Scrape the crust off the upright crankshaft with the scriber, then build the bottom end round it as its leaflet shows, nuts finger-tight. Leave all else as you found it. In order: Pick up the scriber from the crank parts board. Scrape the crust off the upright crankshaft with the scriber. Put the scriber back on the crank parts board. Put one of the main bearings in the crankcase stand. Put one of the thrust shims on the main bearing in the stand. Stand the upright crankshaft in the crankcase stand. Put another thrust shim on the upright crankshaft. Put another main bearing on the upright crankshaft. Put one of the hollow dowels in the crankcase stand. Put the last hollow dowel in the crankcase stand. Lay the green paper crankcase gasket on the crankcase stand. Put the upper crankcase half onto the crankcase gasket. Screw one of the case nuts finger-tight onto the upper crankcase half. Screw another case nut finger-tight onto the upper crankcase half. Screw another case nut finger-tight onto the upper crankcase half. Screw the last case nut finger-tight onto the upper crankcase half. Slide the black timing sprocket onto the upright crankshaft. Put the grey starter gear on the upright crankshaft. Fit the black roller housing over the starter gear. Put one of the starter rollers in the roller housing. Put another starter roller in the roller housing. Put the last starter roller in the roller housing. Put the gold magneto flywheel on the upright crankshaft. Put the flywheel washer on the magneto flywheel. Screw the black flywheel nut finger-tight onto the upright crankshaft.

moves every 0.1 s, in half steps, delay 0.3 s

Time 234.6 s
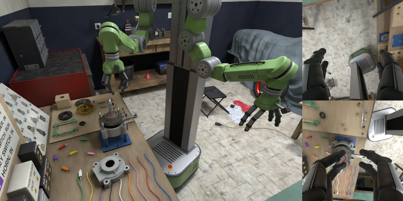C531 R458597438500600499581500559032t518476646i518524646m482523646r482476646e480560507 L618620399500600500402500480126t518574647i518426647m482426647r482574647e572577457

R506608541500434500500t500501500i500499500m500499500r500501500
R503608533498438499500m500501501
R502604522498446499500
R503598516497456501500
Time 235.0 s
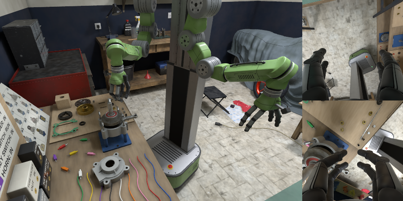C531 R460617449500600500542499591022t518481647i518519646m482518646r482481646e484570520 L618620398500600500402500480126t518574647i518426647m482426647r482574647e572577457

R501580509497470501500
R500558504499482502500
R499528502
R501508503498498499500
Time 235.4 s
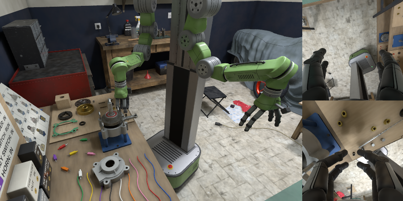C531 R460639454500600500503500600022t518481647i518519646m482519647r482481646e486577526 L618620398500600500402500480126t518574647i518426647m482426647r482574647e572577457

R500500504498500499500
hold
R499500502
R499512502
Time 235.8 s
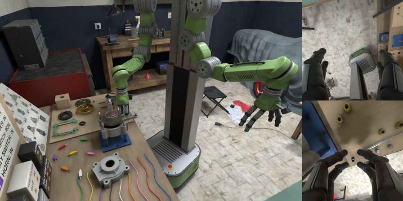C531 R460647454500600500494500600022t518481647i518519646m482519647r482481646e486579527 L618620398500600500402500480126t518574647i518426647m482426647r482574647e572577457

R500526504
R500530504
R499522504
R499510502
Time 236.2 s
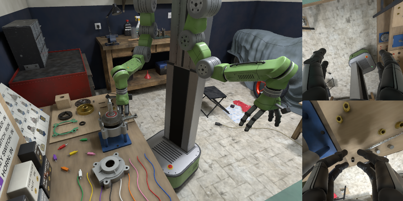C531 R460648454500600500494500600022t518481647i518519646m482519647r482481646e486580527 L618620398500600500402500480126t518574647i518426647m482426647r482574647e572577457

hold
R501500503
hold
hold
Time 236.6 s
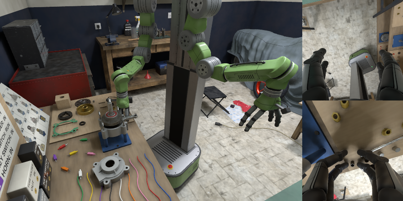C531 R460653454500600500494500600022t518481647i518519646m482519647r482481646e486581527 L618620398500600500402500480126t518574647i518426647m482426647r482574647e572577457

hold
Rt500505500i500495500m500495500r500505500
hold
Rt500506500i500495500m500494500r500505500
Rt500506500i500495500m500494500r500505500
Rt500505500i500495500m500494500r500505500
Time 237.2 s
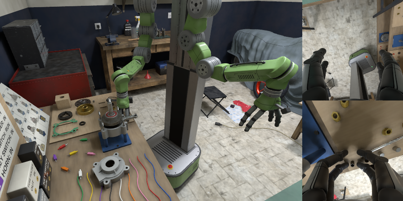C531 R461653455500600500494500600018t518484647i518517647m482517647r482483647e486581527 L618620398500600500402500480126t518574647i518426647m482426647r482574647e572577457

Rt500506500i500495500m500494500r500505500
Rt500505500i500495500m500499499r500500499
Rt500504500i500495500m500500499r500500499
Rt500501500i500499500m500496499r500503499
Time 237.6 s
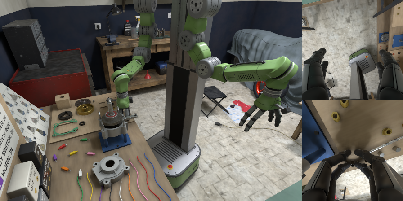C531 R461653455500600500494500600005t518491647i518511647m482512648r482488647e486581527 L618620398500600500402500480126t518574647i518426647m482426647r482574647e572577457

Rt500504498i500495497m500490497r500509498
Rt500507496i500490495m500485495r500514495
Rt500509496i500487494m500484493r500516494
R499494502t500508496i500488494r500516493
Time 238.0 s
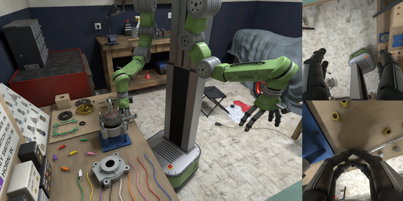C531 R461653455500600500494500600000t518494647i518508647m482511647r482487647e486581527 L618620398500600500402500480126t518574647i518426647m482426647r482574647e572577457

R499484502
R499474502
R499464502
R499466502
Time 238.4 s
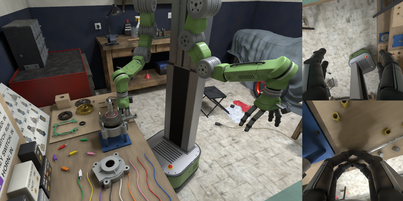C531 R460652454500600500494500600000t518496646i518507646m482510647r482488647e486581527 L618620398500600500402500480126t518574647i518426647m482426647r482574647e572577457

hold
R501496503
hold
hold
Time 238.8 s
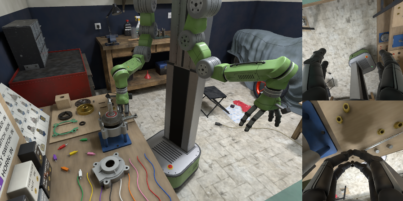C531 R460646454500600500494500600000t518496646i518507646m482510647r482488647e486579527 L618620398500600500402500480126t518574647i518426647m482426647r482574647e572577457

hold
R489478502500502500500
R478456502500504500500
R465434498500510500500
R459424491500514500500
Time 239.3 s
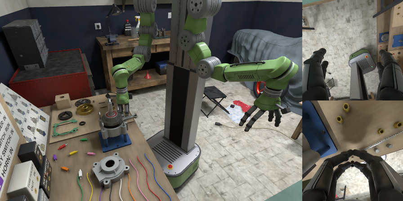C531 R460646454500600500494500600000t518496646i518507646m482510647r482488647e486579527 L618620398500600500402500480126t518574647i518426647m482426647r482574647e572577457

R452418480500518500500
R450418469500520500500
R448424457500522500500
R446430446500522500500
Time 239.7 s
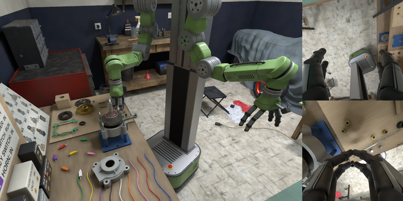C531 R453632453500600500502500600000t518496646i518507646m482510647r482489647e484576525 L618620398500600500402500480126t518574647i518426647m482426647r482574647e572577457

R447440436502522501500
R449450430500522500500
R452468427500520500500
R459484433499518502500
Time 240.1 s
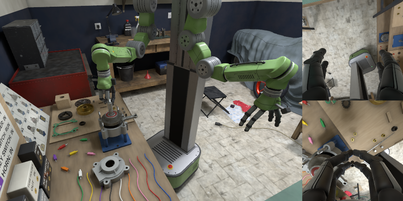C531 R442616443500600500518500598000t518496646i518507646m482510647r482489647e477568513 L618620398500600500402500480126t518574647i518426647m482426647r482574647e572577457

R472504454497512501500
R486520475497508501500
R494518493
R500506500
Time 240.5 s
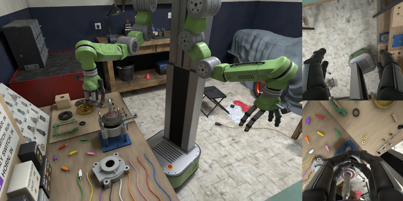C531 R432611428500600501531499595000t518496646i518507646m482510647r482489647e468559497 L618620398500600500402500480126t518574647i518426647m482426647r482574647e572577457

hold
hold
hold
hold
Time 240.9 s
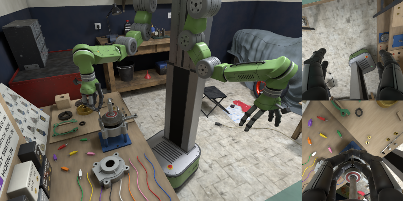C531 R431614426500600500534500594000t518496646i518507646m482510647r482489647e466558494 L618620398500600500402500480126t518574647i518426647m482426647r482574647e572577457

hold
R499500502
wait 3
R500500504
R500504504
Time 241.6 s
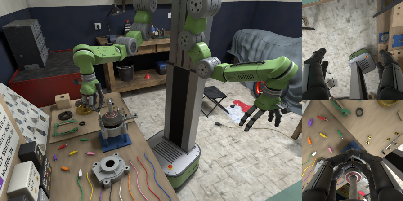C531 R431614425500600500534500594000t518496646i518507646m482510647r482489647e466559494 L618620398500600500402500480126t518574647i518426647m482426647r482574647e572577457

R500510504
R501518503
R501528503
R501536503
R499538504
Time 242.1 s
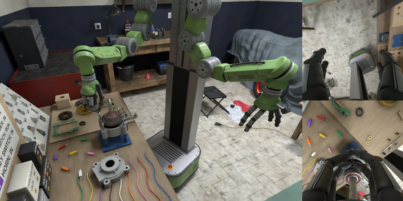C531 R431616426500600500534500594000t518496646i518507646m482510647r482489647e466559494 L618620398500600500402500480126t518574647i518426647m482426647r482574647e572577457

R499536502
R500528504
R500520504
R500510504
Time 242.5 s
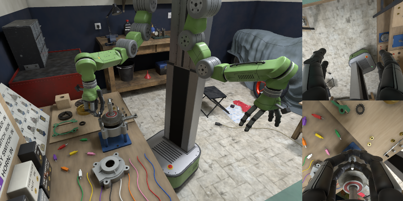C531 R431623426500600501534499594000t518496646i518507646m482510647r482488647e466561494 L618620398500600500402500480126t518574647i518426647m482426647r482574647e572577457

R501504503
hold
hold
hold
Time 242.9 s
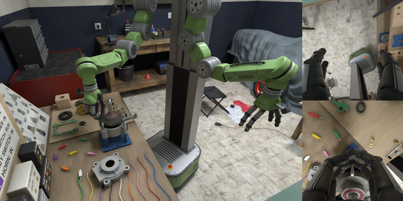C531 R431627426500600500534500594000t518496646i518507646m482510647r482488647e466563494 L618620398500600500402500480126t518574647i518426647m482426647r482574647e572577457

Rt500506497i500491496m500487494r500513495
Rt500498499i500499498m500496497r500505497
Rt500489500i500509500m500506499r500496499
Rt500486501i500512501m500509500r500493500
Rm500509500r500492500
Rt500495500r500493501
Rm500502500r500497500
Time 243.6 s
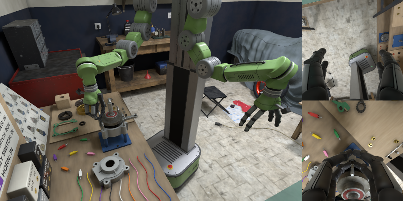C531 R431627426500600500534500594001t518491646i518508645m482511646r482487646e466563494 L618620398500600500402500480126t518574647i518426647m482426647r482574647e572577457

hold
R499492504r500501500
R499482504
R501468503
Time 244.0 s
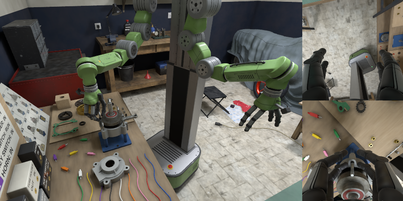C531 R431627426500600500534500594022t518481646i518518647m482520646r482480647e467563495 L618620398500600500402500480126t518574647i518426647m482426647r482574647e572577457

R501456503
R499450502
R499454502
R501468503
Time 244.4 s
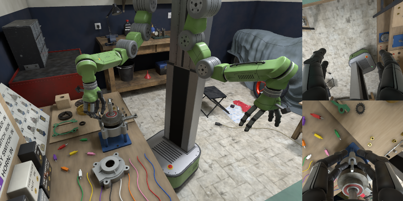C531 R431623426500600500534500594022t518481646i518519647m482520646r482481647e467562495 L618620398500600500402500480126t518574647i518426647m482426647r482574647e572577457

R501484503
hold
hold
hold
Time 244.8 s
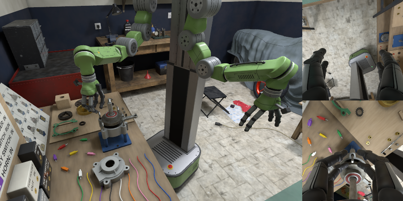C531 R431615426500600500534500594022t518481646i518519647m482520646r482481647e466559494 L618620398500600500402500480126t518574647i518426647m482426647r482574647e572577457

R511488517500524500500
R523478530500548500500
R532482540500562500500
R537494544500564500500
R539506544500568500500
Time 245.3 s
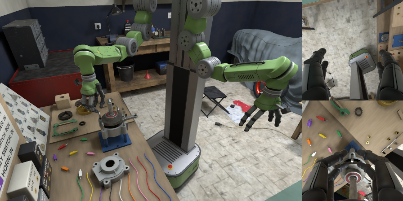C531 R432614426500600500539500592022t518481646i518519647m482520646r482481647e467560495 L618620398500600500402500480126t518574647i518426647m482426647r482574647e572577457

R537510544501568498500
R535514543501568498500
R534516540503568499500
R533518538503568499500
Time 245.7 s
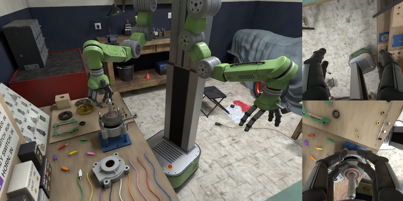C531 R439612435499600499576501565022t518481646i518519647m482520646r482481647e472566503 L618620398500600500402500480126t518574647i518426647m482426647r482574647e572577457

R533520538500568500500
R531522537500566500500
R531522537501566498500
R530524535501566498500
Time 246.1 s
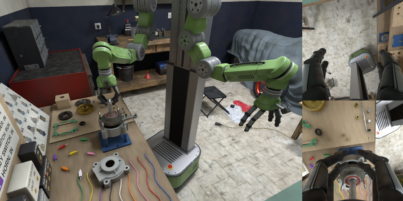C531 R446616443500600500598500521022t518481646i518519647m482520646r482481647e477572511 L618620398500600500402500480126t518574647i518426647m482426647r482574647e572577457

R530526535500568500500
R528528534500568500500
R528530534501568498500
R528534534501566498500
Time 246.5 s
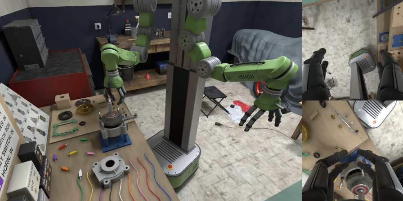C531 R453621450500600499596500474022t518481646i518519647m482520646r482481647e482578519 L618620398500600500402500480126t518574647i518426647m482426647r482574647e572577457

R526536533500566500500
R525542531500568500500
R525548531501568498500
R523554525501566498500
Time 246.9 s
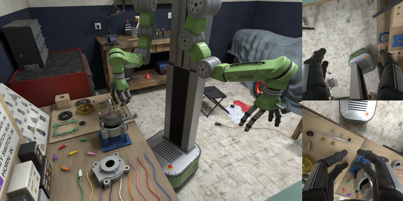C531 R459627456500600500573500431022t518481646i518519647m482520646r482481647e485584526 L618620398500600500402500480126t518574647i518426647m482426647r482574647e572577457

R518560521500564500500
R512556515500552500500
R505546510500534500500
R500526504498516499500
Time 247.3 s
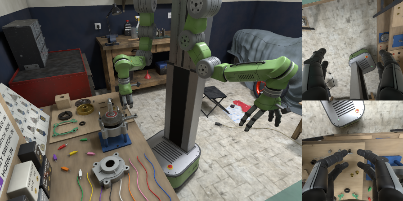C531 R464637462500600500533500405022t518481646i518519647m482520646r482481647e488588534 L618620398500600500402500480126t518574647i518426647m482426647r482574647e572577457

R499510502497506501500
hold
hold
R499512504
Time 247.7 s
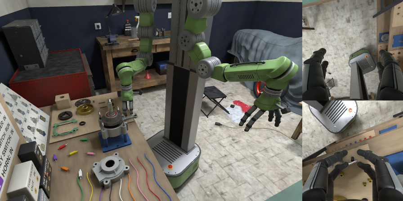C531 R466647464500600501506501400022t518481646i518519647m482520646r482481647e490590537 L618620398500600500402500480126t518574647i518426647m482426647r482574647e572577457

R498526506
R500530504
R500522504
R499512502
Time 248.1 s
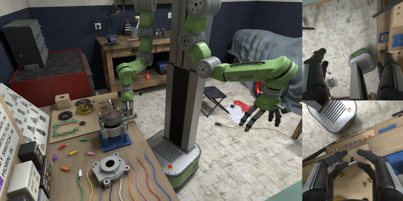C531 R466648464500600500505500400022t518481646i518519647m482520646r482481647e490590537 L618620398500600500402500480126t518574647i518426647m482426647r482574647e572577457

hold
hold
hold
Rt500504500i500495500m500495500r500505500
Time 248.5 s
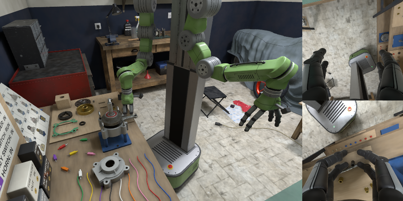C531 R465653464500600500505500400022t518481646i518519647m482520646r482481647e490590537 L618620398500600500402500480126t518574647i518426647m482426647r482574647e572577457

hold
Rt500504500i500495500m500495500r500505500
Rt500504500i500495500m500495500r500505500
Rt500504500i500495500m500495500r500505500
Rt500504500i500495500m500495500r500505500
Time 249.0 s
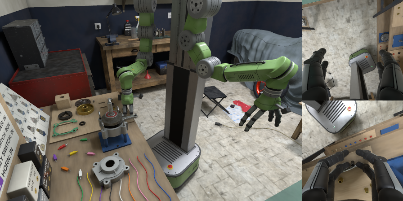C531 R465653464500600500505500400015t518484646i518515647m482516647r482485647e490590537 L618620398500600500402500480126t518574647i518426647m482426647r482574647e572577457

Rt500504500i500495500m500497500r500501500
Rt500504500i500495500m500500499
Rt500504500i500495500m500500499
Rt500504500
